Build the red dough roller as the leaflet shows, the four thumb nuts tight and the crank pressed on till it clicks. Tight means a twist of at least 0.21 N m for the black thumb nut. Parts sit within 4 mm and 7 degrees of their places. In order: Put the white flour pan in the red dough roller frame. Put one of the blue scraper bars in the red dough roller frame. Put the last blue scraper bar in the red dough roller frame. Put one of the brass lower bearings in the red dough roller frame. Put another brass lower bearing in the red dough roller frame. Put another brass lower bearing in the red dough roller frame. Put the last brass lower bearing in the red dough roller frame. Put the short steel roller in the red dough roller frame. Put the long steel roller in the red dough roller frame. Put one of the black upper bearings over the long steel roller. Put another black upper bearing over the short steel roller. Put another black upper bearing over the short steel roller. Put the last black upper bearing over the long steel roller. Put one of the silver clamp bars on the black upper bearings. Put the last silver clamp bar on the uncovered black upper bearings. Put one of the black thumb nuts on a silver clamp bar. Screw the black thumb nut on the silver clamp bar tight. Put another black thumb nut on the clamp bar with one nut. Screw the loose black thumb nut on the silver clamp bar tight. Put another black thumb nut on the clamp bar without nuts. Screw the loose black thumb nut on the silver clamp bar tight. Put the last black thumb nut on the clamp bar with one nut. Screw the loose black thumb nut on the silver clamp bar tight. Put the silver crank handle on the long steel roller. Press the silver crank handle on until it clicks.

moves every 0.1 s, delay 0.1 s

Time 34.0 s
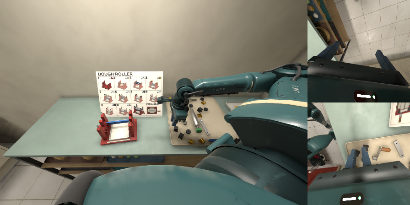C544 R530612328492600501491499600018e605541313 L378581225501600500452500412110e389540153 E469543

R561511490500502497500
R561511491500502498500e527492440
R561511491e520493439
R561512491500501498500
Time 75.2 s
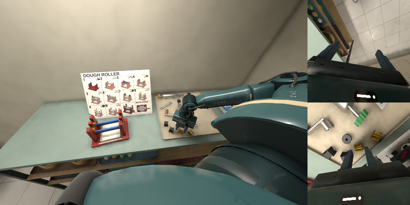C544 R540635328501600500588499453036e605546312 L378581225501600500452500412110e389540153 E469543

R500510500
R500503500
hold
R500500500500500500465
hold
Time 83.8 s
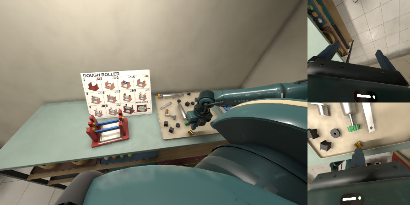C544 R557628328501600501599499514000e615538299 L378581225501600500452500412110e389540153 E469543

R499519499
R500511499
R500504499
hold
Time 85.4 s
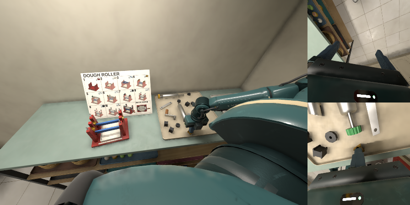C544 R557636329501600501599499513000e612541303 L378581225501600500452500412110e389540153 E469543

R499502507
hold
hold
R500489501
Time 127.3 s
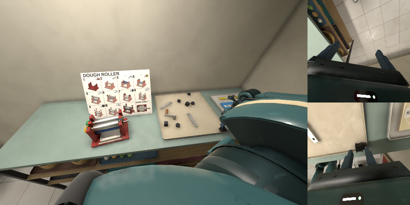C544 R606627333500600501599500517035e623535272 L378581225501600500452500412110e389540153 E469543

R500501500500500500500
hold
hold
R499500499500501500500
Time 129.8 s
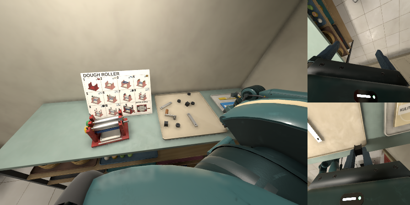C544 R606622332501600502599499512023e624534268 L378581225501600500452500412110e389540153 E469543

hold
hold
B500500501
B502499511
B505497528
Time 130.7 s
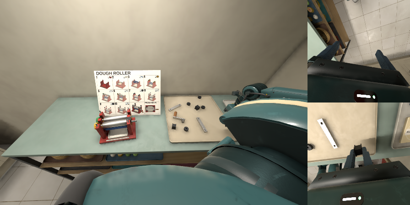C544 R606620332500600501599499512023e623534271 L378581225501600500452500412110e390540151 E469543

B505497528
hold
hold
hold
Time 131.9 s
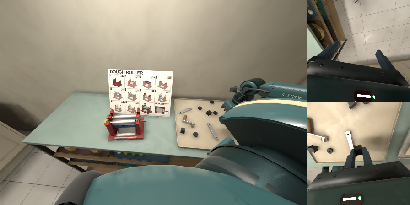C544 R598613333501600501599499512023e624533268 L378581225501600500452500412110e389540153 E469543

R443489505e494509534
R441489505e491508540
R441489505500501500500e488510544
R441489505
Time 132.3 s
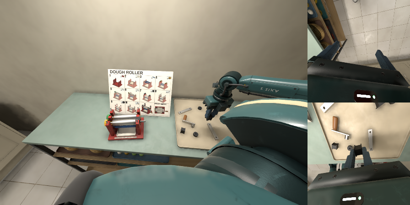C544 R573608335501600501599499511023e621536282 L378581225501600500452500412110e389540153 E469543

R441489505500501501500
R441489505499501501500
R441489504
R441489504500501500500
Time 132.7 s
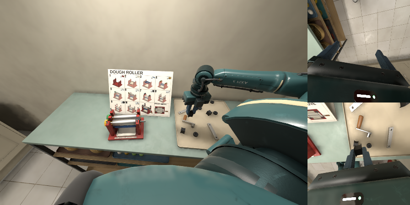C544 R547603337501600501600499510023e612540304 L378581225501600500452500412110e389540153 E469543

R441489504
R441490503500501501500
R441491503500501501500
R441491504e447497532
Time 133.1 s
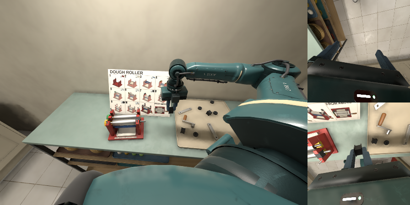C544 R524599338501600501600499509023e593542324 L378581225501600500452500412110e389540153 E469543

R440490505500501500500e444497527
R440491505e442498522 Le500500500
R442496503
R452507502501501501500
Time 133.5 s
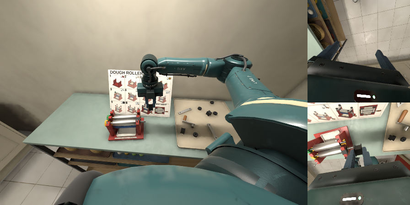C544 R495595340501600500600499507023e568542336 L378582225500600500452500412110e389540153 E469543

R465517502
R483521502
R496519501
R501511500
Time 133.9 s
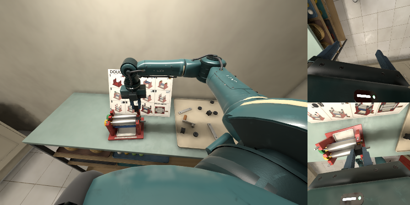C544 R479600341501600501600499506023e552544339 L378581225501600500452500412110e389540153 E469543

hold
hold
hold
R501500501
R503501501
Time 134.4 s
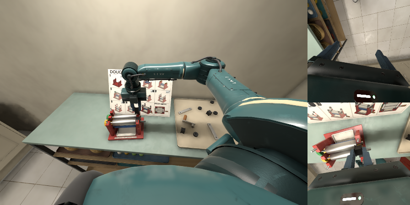C544 R479602341500600501600499506023e553545339 L378581225501600500452500412110e389540153 E469543

R503502500499500499500
R502504499
R501506499
R501506500
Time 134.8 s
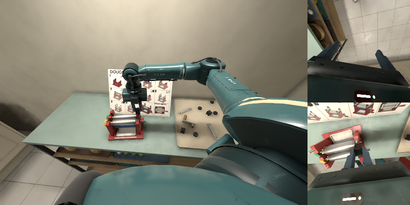C544 R480604341501600500600499506023e553546339 L378581225501600500452500412110e389540153 E469543

R500506500
R500506500
R500506499
R501508499
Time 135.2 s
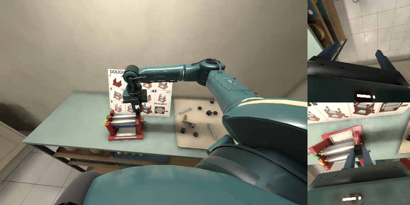C544 R480606341501600501600499506023e553547339 L378581225501600500452500412110e389540153 E469543

R501507499
R501507499
R501507499
R501506499
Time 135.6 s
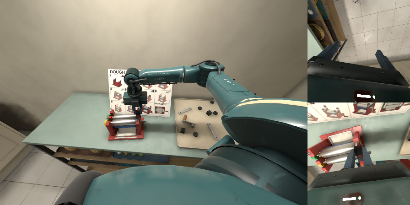C544 R480609341501600501600499506023e553548339 L378581225501600500452500412110e389540153 E469543

R501506499
R501506499
R501507499
R501507499
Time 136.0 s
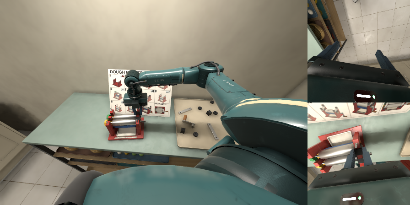C544 R480611341501600501600499506023e553549338 L378581225501600500452500412110e389540153 E469543

R501505499
hold
R501504499
hold
hold
R500500500500500500500
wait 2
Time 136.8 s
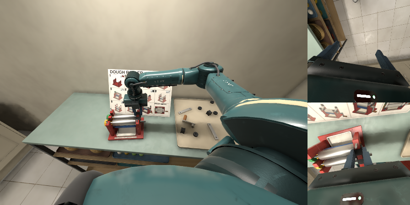C544 R480612341501600501600499506023e553549338 L378581225501600500452500412110e389540153 E469543

hold
R500500500500500500515
R500500500500500500509
hold
hold
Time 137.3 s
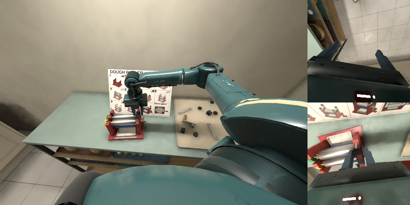C544 R480612341501600501600499506032e553550338 L378581225501600500452500412110e389540153 E469543

R500495500
R501483499499500500500
R506470498499498500500
R517462497500492500500
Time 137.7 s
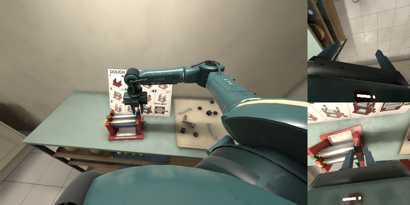C544 R480607341501600500600499506032e553548338 L378581225501600500452500412110e389540153 E469543

R531467496500484500503
R546489492500476500500
R557511490500470499500
R559523490500469499500
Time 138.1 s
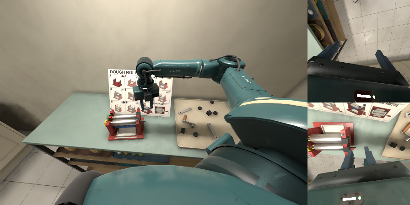C544 R493597339500600501596500529035e567543337 L378581225501600500452500412110e389540153 E469543

R558528490500470500500
R556530492500471500500
R554530493500471500500
R554531492499471500500
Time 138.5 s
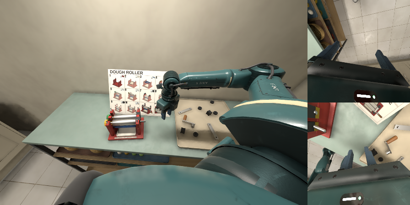C544 R522610336500600502569499572035e591545325 L378581225501600500452500412110e389540153 E469543

R552531491499472500500
R545531491500475500500
R534529493500481500500
R520524496500489500500
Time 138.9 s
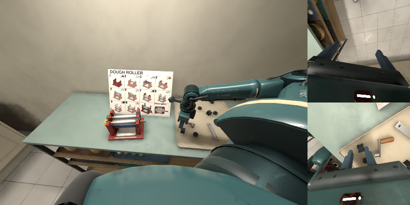C544 R543624333499600501537500593035e607543310 L378581225501600500452500412110e389540153 E469543

R509516498500495500500
R503507499
hold
R500500500
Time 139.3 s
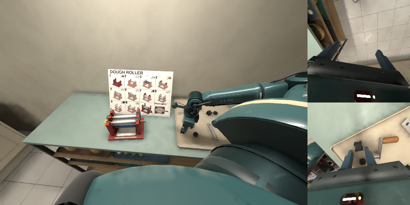C544 R547630332499600501530500596035e609543308 L378581225501600500452500412110e389540153 E469543

hold
R499500500500498499500
R499499500500492500500
R499498500501484500500
R499498500500476500500
R499499500500471500500
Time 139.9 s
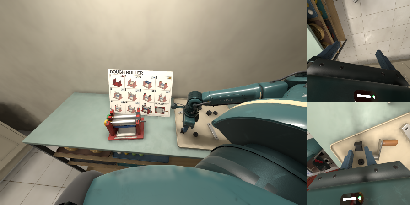C544 R546629332499600501521500598035e609543308 L378581225501600500452500412110e389540153 E469543

R499500500500470500500
R499500500500470500500
R500500500500469500500
R500500500500469500500
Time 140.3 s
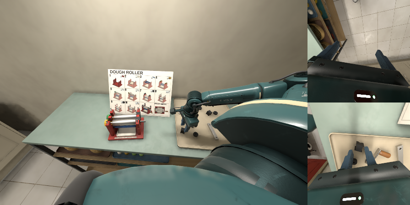C544 R545629333499600500473499596035e609543308 L378581225501600500452500412110e389540153 E469543

R499500500500469500500
R499500500500469500500
R500500501500469500500
R500500501500470500500
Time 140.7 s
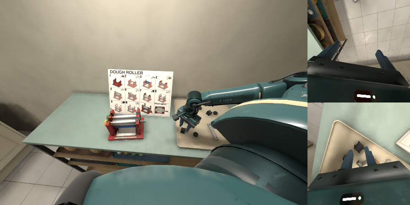C544 R544629333499600500436499577035e609543308 L378581225501600500452500412110e389540153 E469543

R500501500500473500500
R500501499500478500500
R500501500500484500500
R500501500500491500500
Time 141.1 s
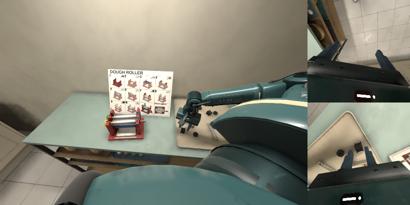C544 R543629333499600500408499540035e609543308 L378581225501600500452500412110e389540153 E469543

R500500500500496500500
R500500500
hold
hold
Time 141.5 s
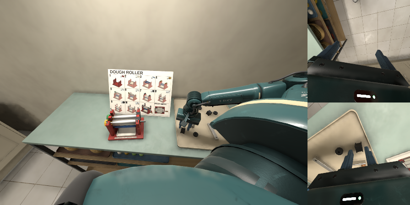C544 R543629333499600499405499532035e609543308 L378581225501600500452500412110e389540153 E469543

R499506500500501500500
R499513501500502500500
R500514501
R500511501
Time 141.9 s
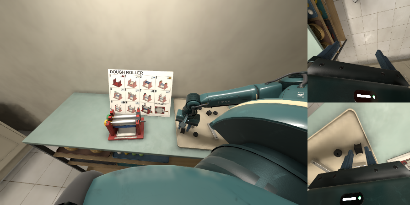C544 R543633333499600499406499533035e608544309 L378581225501600500452500412110e389540153 E469543

R500506500
hold
hold
R500500500500500500466
hold
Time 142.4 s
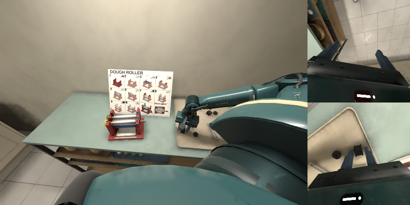C544 R543635333499600499406499534035e607545310 L378581225501600500452500412110e389540153 E469543

hold
hold
hold
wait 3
R500485501
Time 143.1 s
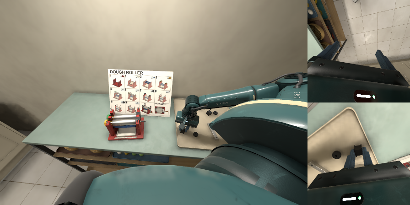C544 R543635333499600499406499534023e607545310 L378581225501600500452500412110e389540153 E469543

R499468502
R495454502
R488446502499499500500
R475446502499497500500
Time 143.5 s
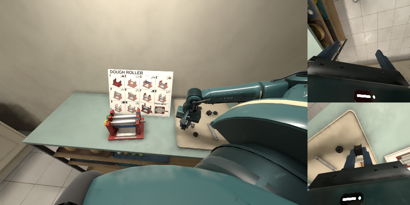C544 R542626334499600500406499534023e609542307 L378581225501600500452500412110e389540153 E469543

R461453502500496499500
R448464503500494499500
R442475505500494500500e452507544
R439484505500493500500e445505542
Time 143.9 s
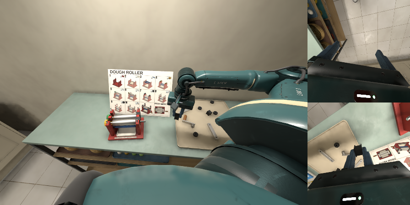C544 R529604335499600500404499529023e600544318 L378581225501600500452500412110e389540153 E469543

R438490505500493500500e443506536
R438492505500493501500e440505529
R437493506500493501500e440502523
R437494506501493501500e438501517
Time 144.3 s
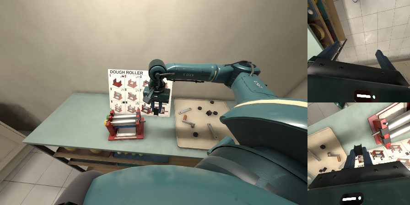C544 R499597337500600499402500518023e575546334 L378581225501600500452500412110e389540153 E469543

R437495505501493500500e438500511
R436495505501493501500e438496506
R436495506501493501500e437496500
R436495506500493501500e437497494
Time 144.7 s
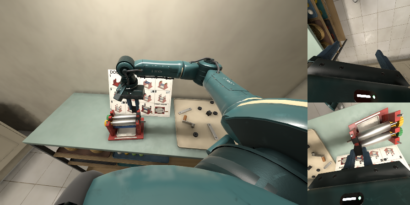C544 R471594339500600499400500507023e547546339 L378581225501600500452500412110e389540153 E469543

R438497506500493501500e440495489
R447509507501494501500
R458520507501495501500
R477523505
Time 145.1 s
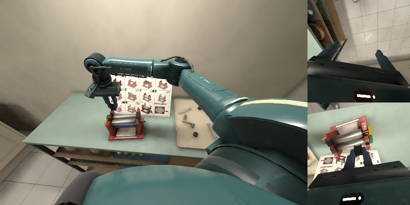C544 R447593341500600498400500498023e521544335 L378581225501600500452500412110e389540153 E469543

R493521502
R500513501
hold
hold
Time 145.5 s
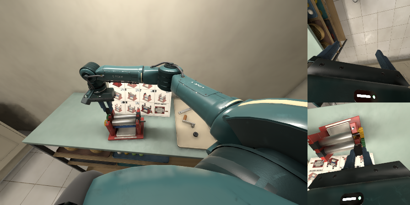C544 R438602342499600499400499495023e515548332 L378581225501600500452500412110e389540153 E469543

hold
R501501500
R501504500500499500500
R501505500
R500505500
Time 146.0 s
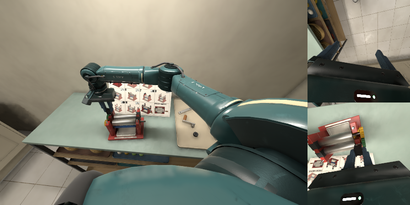C544 R439603342499600499400499494023e515548332 L378581225501600500452500412110e389540153 E469543

R500506500
R500506500
R500506500
R500505500
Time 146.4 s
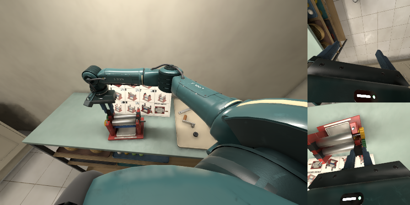C544 R439605342499600499400499494023e515549332 L378581225501600500452500412110e389540153 E469543

R500506500
R500506500
R500506500
R500506500
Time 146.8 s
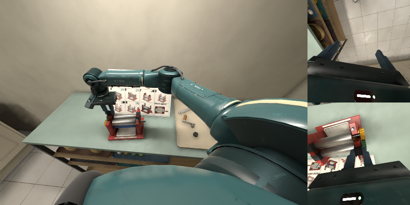C544 R439608342499600499400499494023e515551332 L378581225501600500452500412110e389540153 E469543

R500506500
R500506500
R500506500
R500506500
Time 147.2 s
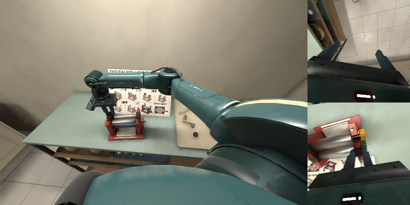C544 R439611342499600499400499494023e515552331 L378581225501600500452500412110e389540153 E469543

R501505500
R500505500
R500505501
hold
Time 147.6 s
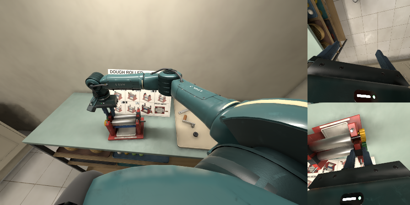C544 R439612342499600499400499494023e515553331 L378581225501600500452500412110e389540153 E469543

hold
R500501501
hold
hold
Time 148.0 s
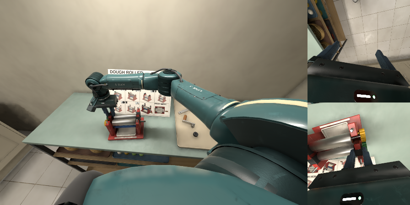C544 R439612342499600499400499494023e515553331 L378581225501600500452500412110e389540153 E469543

hold
R500500500
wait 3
R500500500500500500514
R500500500500500500509
hold
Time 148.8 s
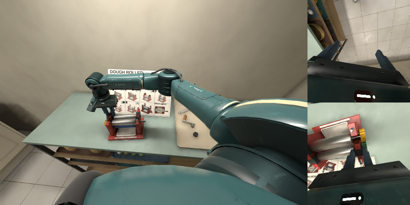C544 R439612342499600499400499494028e515553331 L378581225501600500452500412110e389540153 E469543

hold
R500497500
R500488500
R502476500
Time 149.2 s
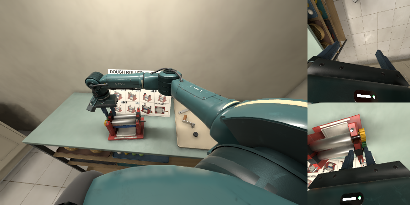C544 R439611342499600499400499494032e515552331 L378581225501600500452500412110e389540153 E469543

R509462500500502500500
R519456501499504500503
R537467505500508500500
R552485508500511500500
